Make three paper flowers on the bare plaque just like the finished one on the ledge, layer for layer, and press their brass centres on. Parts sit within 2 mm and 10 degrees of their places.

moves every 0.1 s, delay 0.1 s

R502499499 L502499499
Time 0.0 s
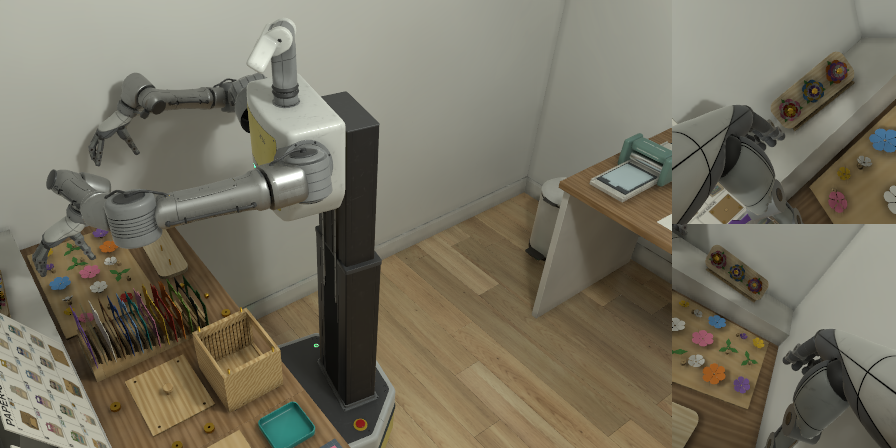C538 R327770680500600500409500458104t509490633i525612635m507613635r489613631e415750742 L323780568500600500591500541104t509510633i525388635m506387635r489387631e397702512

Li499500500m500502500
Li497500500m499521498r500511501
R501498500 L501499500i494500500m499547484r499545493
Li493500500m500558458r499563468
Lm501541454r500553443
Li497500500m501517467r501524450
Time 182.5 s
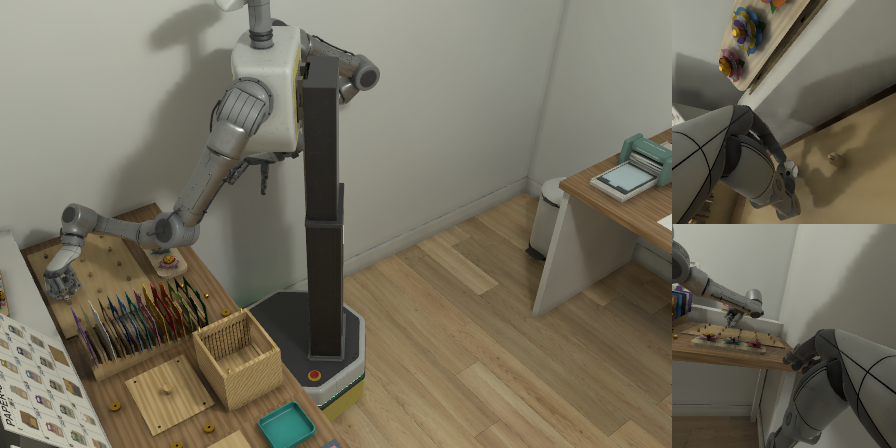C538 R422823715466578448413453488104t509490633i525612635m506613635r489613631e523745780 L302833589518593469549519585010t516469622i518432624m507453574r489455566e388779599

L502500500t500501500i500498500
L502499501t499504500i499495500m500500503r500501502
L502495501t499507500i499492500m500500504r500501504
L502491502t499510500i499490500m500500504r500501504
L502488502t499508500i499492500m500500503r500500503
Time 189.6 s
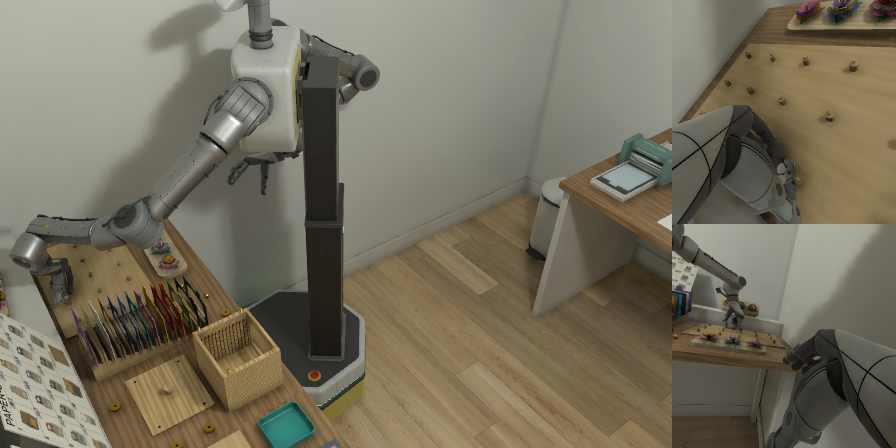C538 R422823715466578448413453488104t509490633i525612635m506613635r489613631e523745780 L301835588508596474504474404021t515475622i517423624m507453580r489457571e375749567

L501499501
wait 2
Lt501497500i501504500
Lt501493500i501507500
Lt501490500i501510500
Lt500498500i500502500
Lt500498499i500503499m500500498r500500498
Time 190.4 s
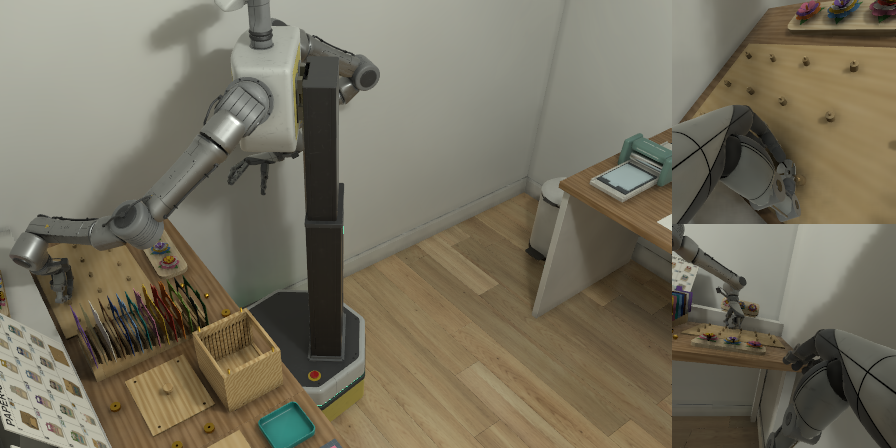C538 R422823715466578448413453488104t509490633i525612635m506613635r489613631e523745780 L301835588508596474504474404011t516469623i518430624m507453580r489457571e375749567

Lt500498499m500500496r500500497
L501498501t500496499i500504499r500500497
L501496501m500500497r500500497
L501494502m500500497r500499497
L501492502
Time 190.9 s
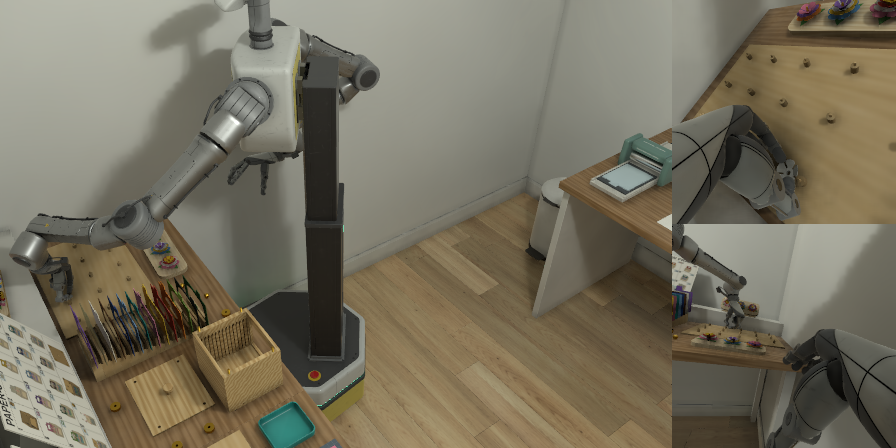C538 R422823715466578448413453488104t509490633i525612635m506613635r489613631e523745780 L301834589508596474504474404010t517468622i518431624m507453576r489456567e375749567

L501492502
hold
L501498501
hold
hold
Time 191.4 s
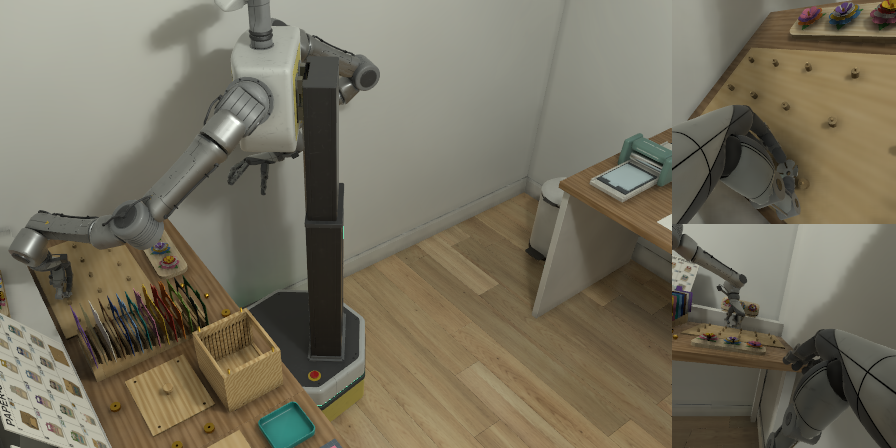C538 R422823715466578448413453488104t509490633i525612635m506613635r489613631e523745780 L301832589508596474504474404009t517468622i518431624m507453574r489456566e376749566

L501492502501498500500
L502484506502495500500
L509478515503489501500
L517477525504484501500
L526480535505482501500
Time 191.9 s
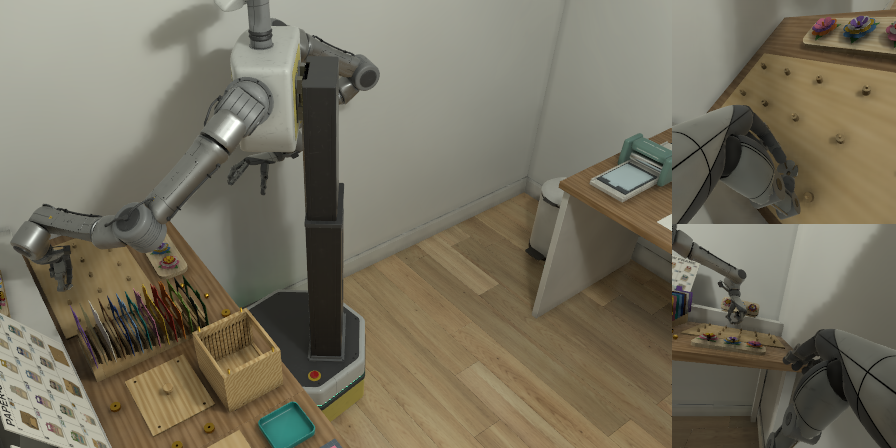C538 R422823715466578448412453488104t509490633i525612635m506613635r489613631e523745780 L303826594510597478515476404009t517467622i518432623m507453574r489456566e378748562

L531485542505482501500
L533491545505481501500
L533495546506481501500
L534498546506481502500
L535499545506481502500
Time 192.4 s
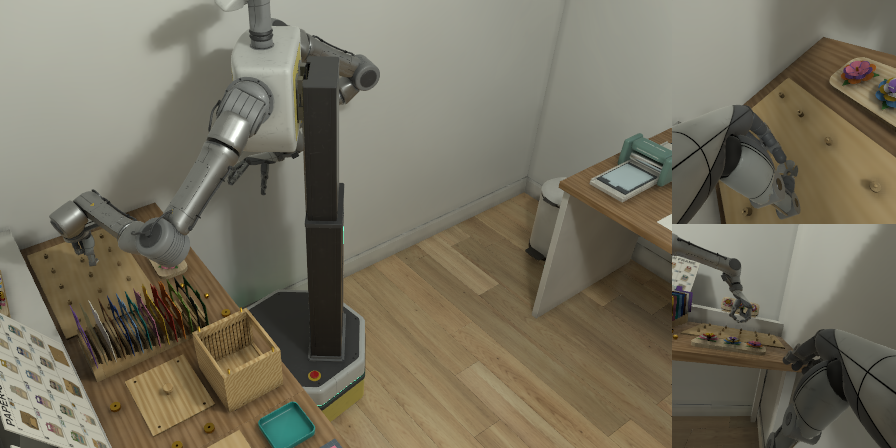C538 R422823715466578448413453488104t509490633i525612635m506613635r489613631e523745780 L318820615513599490546485412009t517467622i518432623m507453574r489456566e393753554

L535500546505481501500
L533500546505482501500
L532501546505482501500
L531502545505482502500
L530502545505481502500
